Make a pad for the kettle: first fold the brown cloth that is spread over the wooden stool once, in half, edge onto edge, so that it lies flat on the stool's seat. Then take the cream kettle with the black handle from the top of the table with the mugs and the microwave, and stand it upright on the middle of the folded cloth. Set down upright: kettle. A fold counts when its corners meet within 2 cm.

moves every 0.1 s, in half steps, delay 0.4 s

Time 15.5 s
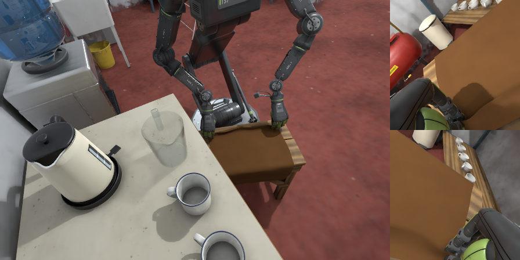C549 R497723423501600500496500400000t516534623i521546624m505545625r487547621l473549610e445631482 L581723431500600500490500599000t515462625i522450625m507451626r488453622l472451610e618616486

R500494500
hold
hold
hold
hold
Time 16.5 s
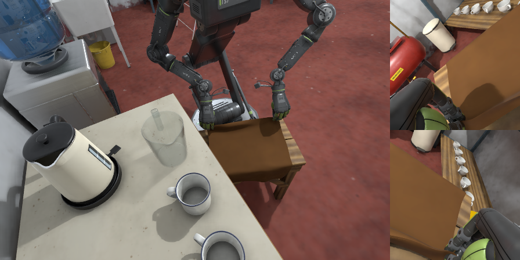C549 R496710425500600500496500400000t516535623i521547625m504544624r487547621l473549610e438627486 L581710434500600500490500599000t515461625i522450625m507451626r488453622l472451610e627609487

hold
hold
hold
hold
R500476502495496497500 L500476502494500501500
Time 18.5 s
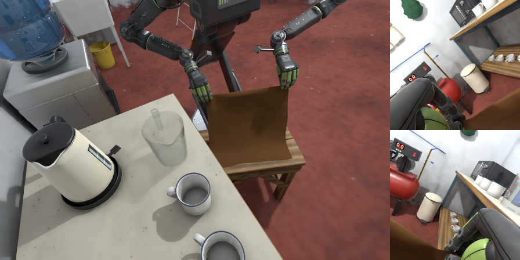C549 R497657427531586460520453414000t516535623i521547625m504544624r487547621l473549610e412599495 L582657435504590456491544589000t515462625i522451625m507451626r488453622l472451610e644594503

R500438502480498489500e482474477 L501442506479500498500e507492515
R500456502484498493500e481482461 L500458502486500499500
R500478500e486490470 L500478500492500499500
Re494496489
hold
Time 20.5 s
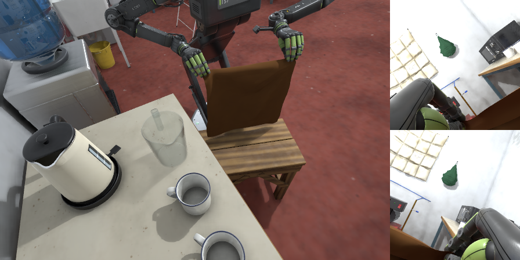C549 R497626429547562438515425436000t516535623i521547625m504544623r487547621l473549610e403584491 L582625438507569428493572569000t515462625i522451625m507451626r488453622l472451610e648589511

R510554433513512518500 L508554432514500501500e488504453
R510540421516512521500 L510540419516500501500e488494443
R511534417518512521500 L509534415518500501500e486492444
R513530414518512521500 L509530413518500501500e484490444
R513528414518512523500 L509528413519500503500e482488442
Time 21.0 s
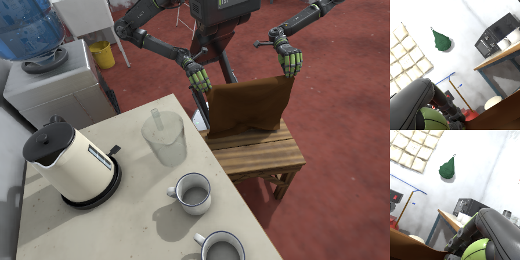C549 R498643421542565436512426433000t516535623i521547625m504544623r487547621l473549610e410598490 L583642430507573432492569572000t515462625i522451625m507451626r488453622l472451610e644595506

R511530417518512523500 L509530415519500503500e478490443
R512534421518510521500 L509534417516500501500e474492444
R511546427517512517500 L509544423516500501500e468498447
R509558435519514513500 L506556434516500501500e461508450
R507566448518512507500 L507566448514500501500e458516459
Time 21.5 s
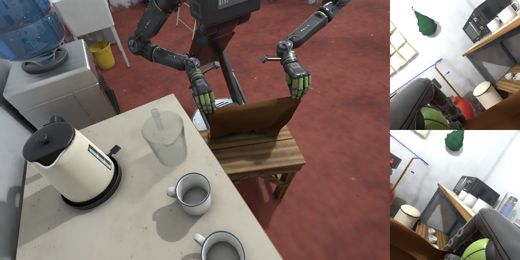C549 R501653398520580444516441421000t516536623i521547625m504544624r487547621l473549610e421615480 L585653407506583445491556583000t515462625i522451625m507451626r488453622l472451610e640593490

R506572454517512503500 L506574456514500501500
R505576460516512501500 L505578462514500501500
R505578460516514501500 L503580463514500501500
R505578462517514503500 L504580465514500499500e431532466
R505576471516514501500 L503580473514500499500e425530467
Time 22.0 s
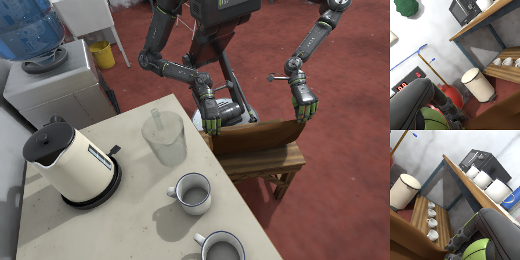C549 R503668379502590457514457411000t516536623i521548625m504544624r487547621l473549610e434625463 L587668387504591458491542590000t515462625i522450625m507451626r488453622l472451610e630594475

R499566504516512499500 L499570506516500501500
R494554544516512499500 L496556545521500502500
R493536572514510499500t504534483 L495538572518500501500
R493526585514506498500 L493526585516500501500
R491524585516502497500e476498539 L493526587516500501500e532494519
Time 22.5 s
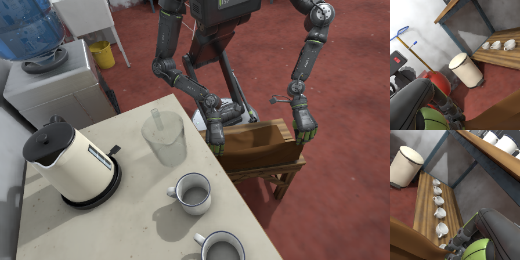C549 R504691368496596473502473404000t516536623i521548625m504544624r487547621l473549610e450631455 L588691377503596472490528595000t515461625i522450625m507451626r488453622l472451610e613603466

R490530581516500497500e475494531 L494532582516500501500e523498514
R491532573515498495500 L495534574516500501500
R494530566515498495500 L494532566514500501500
R495522552511500496500 L495522552510500500500
R496514535508500499500 L496514535506500501500
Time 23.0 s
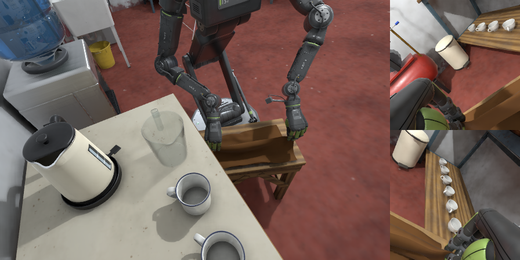C549 R502702387496599488495488401000t516536623i522548625m504544624r487547621l473549610e449632465 L586702396501599488490512599000t515461625i522450626m507451626r488453622l472451610e616604470

R497508519 L498508521504500501500
R499502506502500500500
R500498502 L500498500
hold
hold
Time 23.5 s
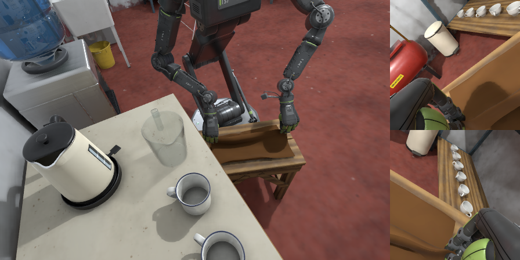C549 R500710403499600499496499400000t516537623i522548625m504544624r487547621l473549610e445631471 L585710412500600499490501599000t515461625i522450626m507450626r488453622l472451610e619606475

hold
hold
R500496502 L500496502
hold
R498498502
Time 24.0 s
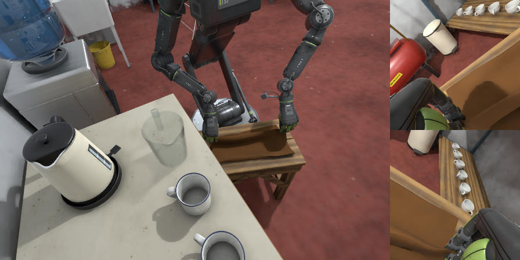C549 R500710404499600500496500400000t516537623i522548625m504544624r487547621l473549610e445631472 L585710413500600500490500599000t515461625i522450626m507450626r488453622l472451610e620606475

L500498500
hold
hold
hold
hold
hold
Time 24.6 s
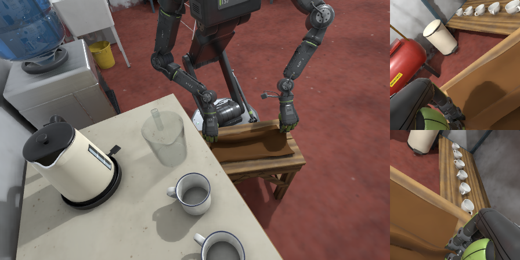C549 R500710404499600500496500400000t516537623i522548625m504544624r487547621l473549610e445631472 L585710413500600500490500599000t515461625i522450626m507450626r488453622l472451610e620606475

R501474506492500503500 L499474506494500499500e517488505
R500446512485500507500 L498446513486500499500e538478518
R499420518477502508500 L499420518479500498500e552474531
R500404522470502512500 L498404523475500498500e556472541
R500396524468502514500 L498396523473500499500e552472541
R500398522470502512500 L498398523473500497500e546474541
R500406520470496503500 L500404520475500496500e537478538
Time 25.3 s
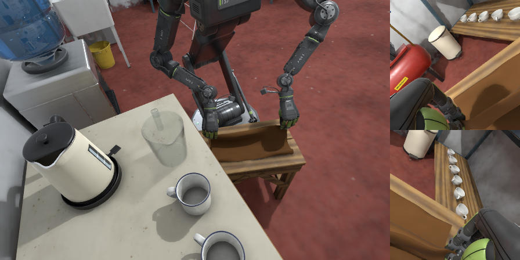C549 R500702405496600493496492400000t516537623i522548625m504544624r487547621l473549610e443630475 L584702414501600493490507599000t515461625i522450626m507450626r488453622l472451610e624603476

R498414521473488495500 L499412518475500498500e533480535
R493420519474482490500 L499420518477500498500e526482532
R493424518475478486500 L497424519479500498500e521484529
R495426517477476484500 L497424519479500498500e519486527
R495426517477476484500 L499426518479500498500e519486527
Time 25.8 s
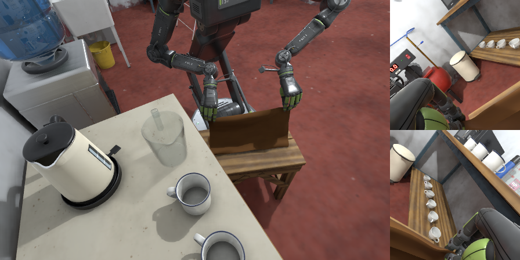C549 R500675411491593464498464407000t516536623i522548625m504544624r487547621l473549610e438627486 L584675419503595469490531595000t515461625i522450626m507450626r488453622l472451610e637596487

R495426519477476484500 L499428518479500498500e517488527
R494426521476476482500e438434485 L498428523477500498500e515488528
R493428530478476482500e444430482 L497428531477500498500e516490532
R493430540479478483500e450430483 L497428541479500498500e515490536
R492434548481482483500 L495434552481500497500e513494540
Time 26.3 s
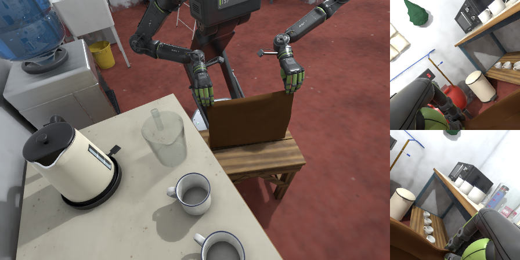C549 R499654415512583445511444418000t516536623i522548625m504544624r487547621l473549610e421614487 L583654423505587451491549587000t515461625i522450625m507451626r488453622l472451610e643592495

R493440552485484484500e465438474 L496442556482500499500e509498541
R494454546490488488500e475454460 L496456547484500499500e508500535
R496470533492492491500e484470458 L498470535489500498500e505500526
R499484514497496494500 L499486516
L501498504498500500500
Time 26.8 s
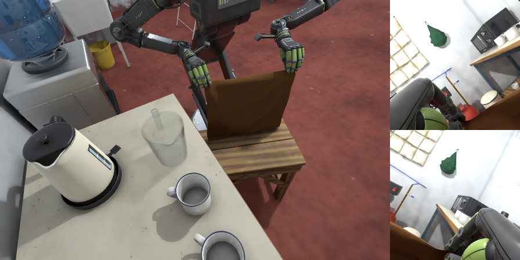C549 R498634425537567436515427433000t516536623i522548625m504544624r487547621l473549610e406594483 L582634434507576435492565575000t515461625i522450625m507451626r488453622l472451610e647589504

L502500498
hold
hold
hold
hold
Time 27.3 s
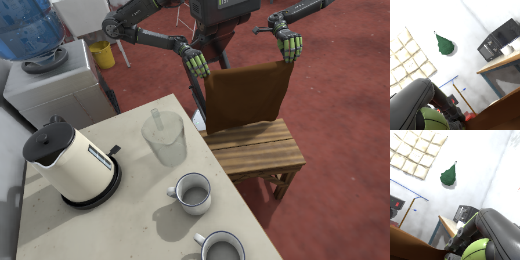C549 R497628431544562435514424437000t516536623i522548625m504544624r487547621l473549610e402587476 L582628440507571430493571570000t515462625i522451625m507451626r488453622l472451610e648589510

R502500498 L502502498
hold
hold
R500500500
hold
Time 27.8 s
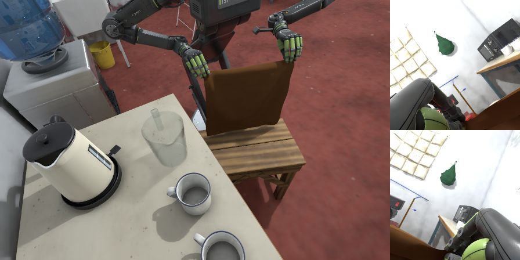C549 R497628431544562435514424437000t516536623i522548625m504544624r487547621l473549610e402587476 L582628440507571430493571570000t515462625i522451625m507451626r488453622l472451610e648589510

hold
hold
hold
hold
hold
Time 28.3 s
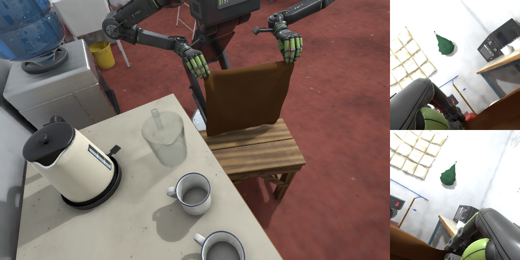C549 R497629431544562435514424437000t516536623i522548625m504544624r487547621l473549610e403587476 L582628440507571430493571570000t515462625i522451625m507451626r488453622l472451610e648589510

hold
hold
hold
hold
hold
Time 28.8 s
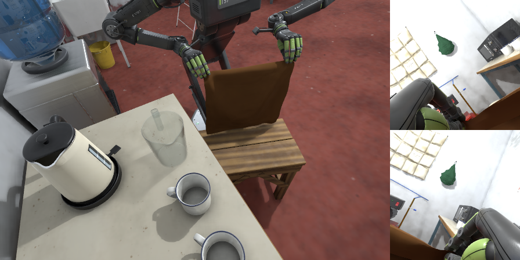C549 R497629431544562435514424437000t516536623i522548625m504544624r487547621l473549610e403587476 L582628440507571430493571570000t515462625i522451625m507451626r488453622l472451610e648589510

hold
hold
hold
hold
hold
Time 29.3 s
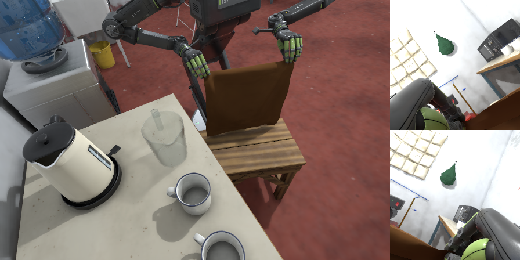C549 R497629431544562435514424437000t516536623i522548625m504544624r487547621l473549610e403587476 L582628440507571430493571570000t515462625i522451625m507451626r488453622l472451610e648589510

hold
hold
hold
hold
hold
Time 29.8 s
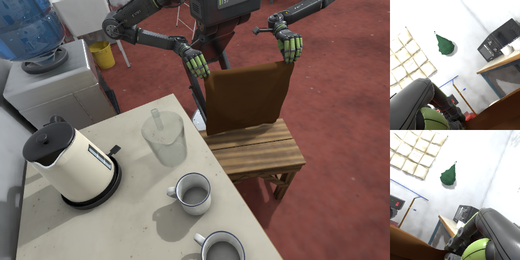C549 R497629431544562435514424437000t516536623i522548625m504544624r487547621l473549610e403587476 L582628440507571430493571570000t515462625i522451625m507451626r488453622l472451610e648589510

hold
hold
hold
hold
hold
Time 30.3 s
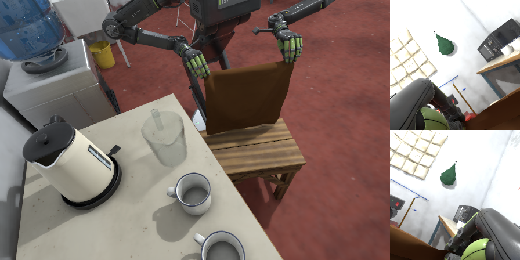C549 R497629431544562435514424437000t516536623i522548625m504544624r487547621l473549610e403587476 L582628440507571430493571570000t515462625i522451625m507451626r488453622l472451610e648589510

hold
R503512485503504504500 L503512485502500500500
R505526469507510507500 L505526469506500501500
R507534458512516508500 L504534457508500501500
R508536452512520512500 L505536450510500500500
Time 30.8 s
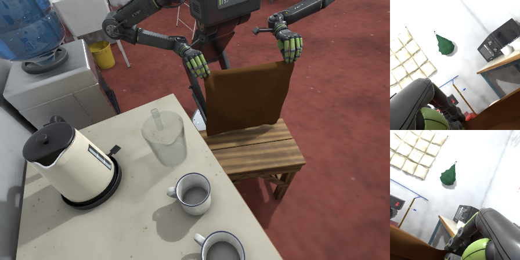C549 R497629431544562435514424437000t516536623i522548625m504544624r487547621l473549610e403587476 L582628440507571430493571570000t515462625i522451625m507451626r488453622l472451610e648589510

R509530448513524514500 L507532448513500502500e495494462
R509522448515526516500 L507524446513500502500e497488460
R509520450517528515500 L505522446514500501500e493490461
R511520447517528515500 L505520446516500501500e493488463
R510524441517520515500 L508522442516500501500e491488461
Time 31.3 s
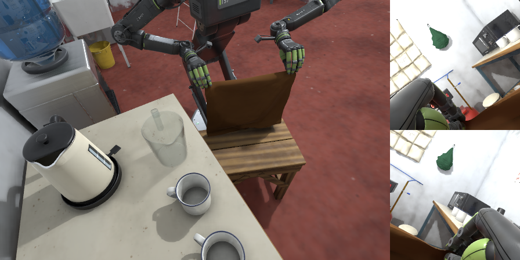C549 R498637421530570436511431429000t516536623i522548625m504544624r487547621l473549610e407597480 L583637430507576435492565575000t515461625i522450625m507451626r488453622l472451610e646590505

R509528437518512511500 L507528438517500503500e486490458
R509532435520510509500 L506530434517500503500e484492456
R507532436519508507500 L506532434514500501500e480494455
R507536436517504505500 L507538436514500501500e475496454
R507542436515502505500 L507540436514500501500e473498454
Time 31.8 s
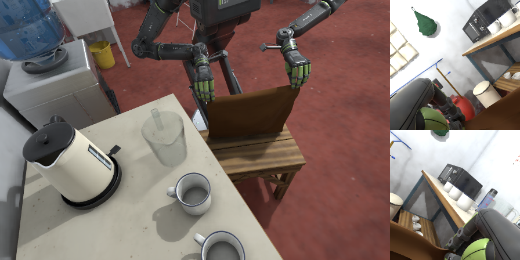C549 R500644406505582444502444417000t516536623i522548625m504544624r487547621l473549610e423617482 L585644415506584447492554584000t515461625i522450625m507451626r488453622l472451610e644587493

R507550438515500505500 L505546438512500500500e470508457
R505554440515500503500 L506554442512500500500e464514460
R505562448511502502500 L505564450510500500500e461522464
R504574455507502503500 L506574454508500501500e456532467
R505582460507502503500 L505582460508500501500e448540471
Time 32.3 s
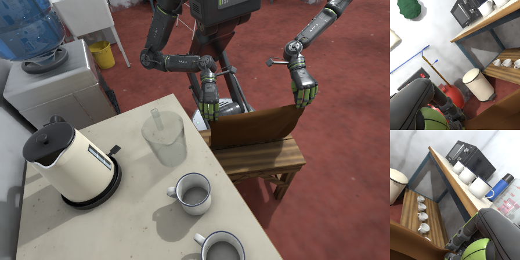C549 R502656388497591459501459409000t516537623i522549625m504544624r487547621l473549610e434625468 L586656397504591460491541591000t515461625i522450625m507450626r488453622l472451610e638586481

R505580462507504503500 L505580462506500501500e442542474
R505582462507504503500 L505584462506500501500
R505582469507502503500 L505584469508500501500
R501578492510502500500 L501580494512500500500
R496568523514504498500 L498572525514500499500
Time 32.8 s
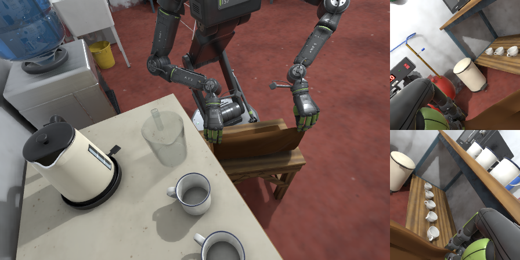C549 R503676374494594468500468405000t516537623i522549625m504544624r487547621l473549610e442628459 L588676383503595468490532594000t515461625i522450626m507450626r488453622l472451610e626593471

R492548556515502495500e491504520 L496550558516500501500e499510506
R490530581515500495500e471498534 L494532580516500501500e531492513
R492526589517500493500e471498540 L494526589516500501500
R491530585519500494500e476496537 L491532587518500501500
R491534577519500494500e483496529 L493536576518500501500
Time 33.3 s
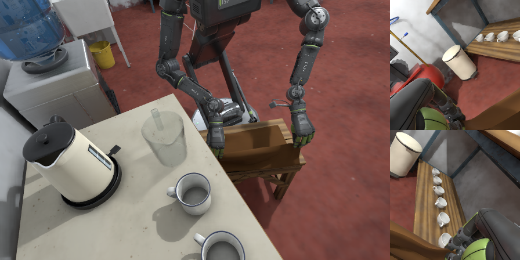C549 R503698373493597478497478403000t516537623i522549625m504544624r487547621l473549610e452632456 L588698381502598479490521597000t515461625i522450626m507450626r488453622l472451610e610604466

R493532564515500495500e486498525 L496534566514500501500
R495526550512500498500 L495526552513500502500
R497516537510500498500 L497516537508500501500
R498508521 L498508521504500501500
hold
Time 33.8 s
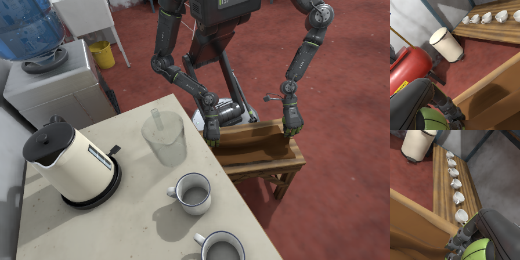C549 R501707395498600495496495400000t516537623i522549625m504544624r487547621l473549610e446631465 L586706404501600495490505599000t515461625i522450626m507450626r488453622l472451610e617604471

hold
hold
hold
hold
R500496502 L500496502
R501496504
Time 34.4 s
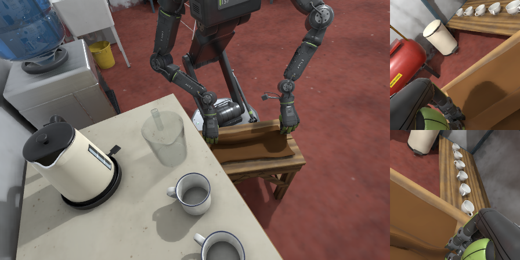C549 R500710402499600500496500400000t516537623i522549625m504544624r487547621l473549610e444631469 L585710411500600500490500599000t515461625i522450626m507450626r488453622l472451610e619605473

hold
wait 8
R499474506494502503500 L497474507494500499500
R499446514487502506500 L497446515487500498500
R498420523479502510500 L498422521483500497500
R497406527474504513500e482490538 L496404525479500498500e557466532
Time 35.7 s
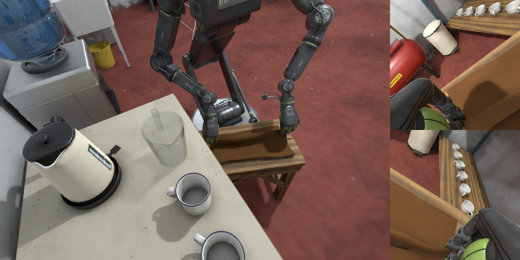C549 R500710402499600500496500400000t516537623i522549625m504544624r487547621l473549610e444631469 L585710411500600500490500599000t515461625i522450626m507450626r488453622l472451610e619605473

R497398527472504515500e486492535 L497396527475500498500e555464535
R497398527472502515500e488492535 L495396527475500498500e548468538
R497404527473498507500e477484531 L494402525475502498500e539474538
R494408525471492499500e460474525 L496406525475502498500e535478536
R492410526471484495500e445462520 L496410525475502498500e531480537
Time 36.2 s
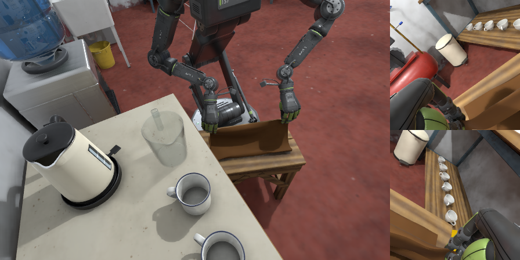C549 R499691407491598483495483402000t516537623i522549625m504544624r487547621l473549610e440629476 L584691415502599486490514598000t515461625i522450626m507450626r488453622l472451610e629600480

R492412526472480491500e437452513 L496412523475502498500e527484536
R492414524474478488500 L496414523475502498500e522484535
R492416524474478488500 L496414525475500498500e522484533
R492416524474478488500 L496416525475502498500e518486531
R493418528473478487500 L497418527475502498500e518486533
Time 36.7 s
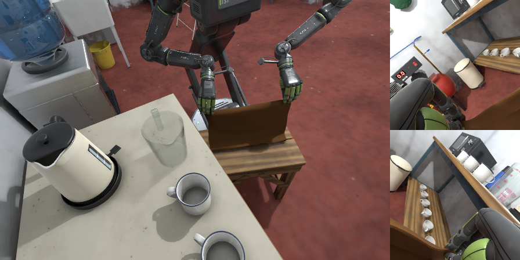C549 R498668412491591460501460408000t516537623i522549625m504544624r487547621l473549610e431623484 L583668421503594466491534593000t515461625i522450626m507450626r488453622l472451610e640593490

R491426540475478486500 L495426540476504500500e518490544
R490438555479480485500 L492438558476506502500e520492555
R487454575485482484500e458430493 L492456579479510506500e519492570
R486466592491482483500e465438474 L490470593481514507500e515494595
R486478590493484483500e477456461 L490480591483516507500e510494602
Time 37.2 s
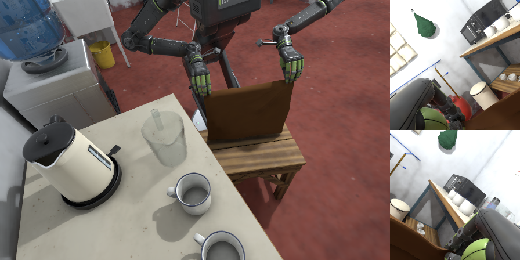C549 R497642420514577438513436424000t516537623i522549625m504544624r487547621l473549610e414607484 L581642428503582443493557582000t515461625i522450625m507450626r488453622l472451610e646589499

R486484582495486485500e485474464 L491486585485514507500e505488597
R491488563496490489500e493488475 L491490565489510506500e501490575
R494492544499492492500e499496482 L494492546492508503500
R496496521e500498488 L498496523
hold
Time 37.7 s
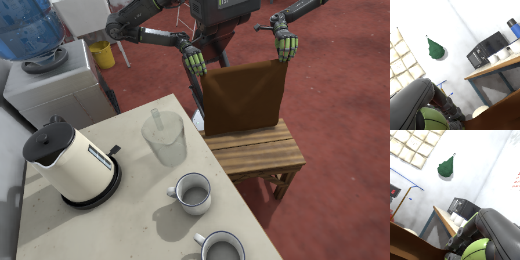C549 R493631442535566434514426434000t516537623i522549625m504544624r487547621l473549610e404590478 L578631450492570429498571571000t515461625i522450625m507450626r488453622l472451610e650587521

hold
hold
R500500500
R500502500 L502500498
R500502498 L501502496
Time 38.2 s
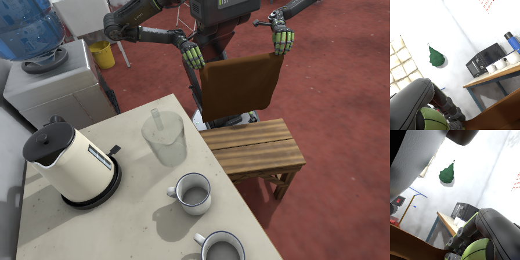C549 R492630450541564435514425435000t516537623i522549625m504544624r487547621l473549610e403588474 L577630458488567426499574567000t515461625i522450625m507450626r488453622l472451610e650585532

hold
hold
hold
hold
hold
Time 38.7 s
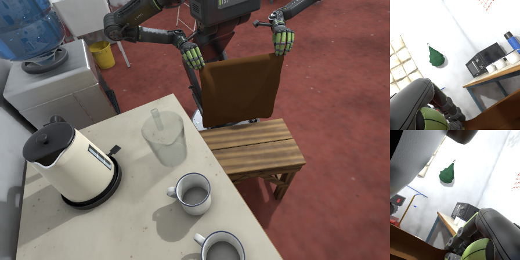C549 R492630450541564435514425435000t516537623i522549625m504544624r487547621l473549610e403588474 L577630458487567426499574567000t515461625i522450625m507450626r488453622l472451610e650585532

hold
hold
hold
hold
hold
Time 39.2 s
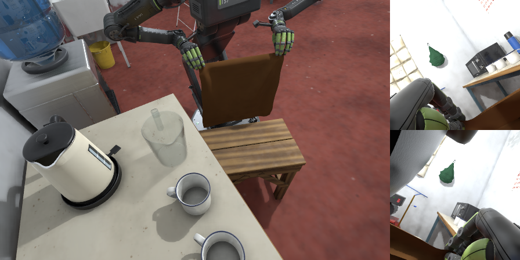C549 R492630450541564435514425435000t516537623i522549625m504544624r487547621l473549610e403588474 L577630458488567426499574567000t515461625i522450625m507450626r488453622l472451610e650585532

hold
hold
hold
hold
hold
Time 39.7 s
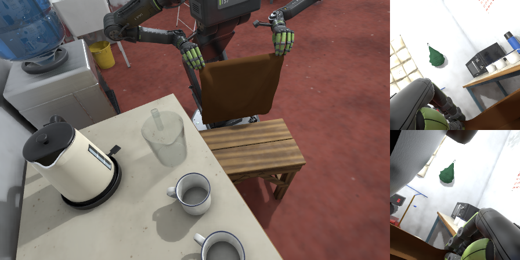C549 R492630450541564435514425435000t516537623i522549625m504544624r487547621l473549610e403588474 L577630458488567426499574567000t515461625i522450625m507450626r488453622l472451610e650585532

hold
hold
hold
hold
hold
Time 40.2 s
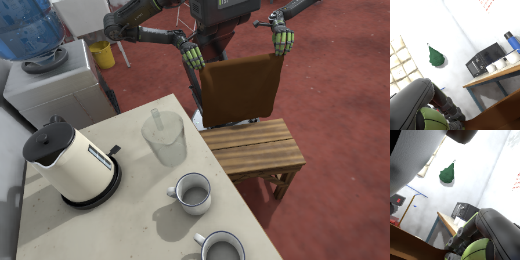C549 R492630450541564435514425435000t516537623i522549625m504544624r487547621l473549610e403588474 L577630458488567426499574567000t515461625i522450625m507450626r488453622l472451610e650585532

hold
hold
hold
hold
hold
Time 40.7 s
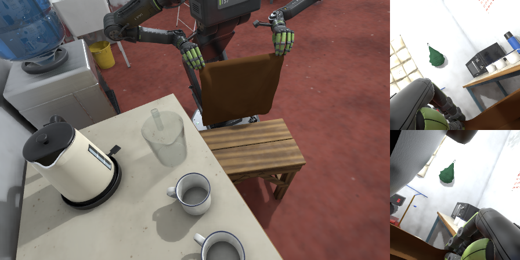C549 R492630450541564435514425435000t516537623i522549625m504544624r487547621l473549610e403588474 L577630458488567426499574567000t515461625i522450625m507450626r488453622l472451610e650585532

hold
hold
hold
hold
hold
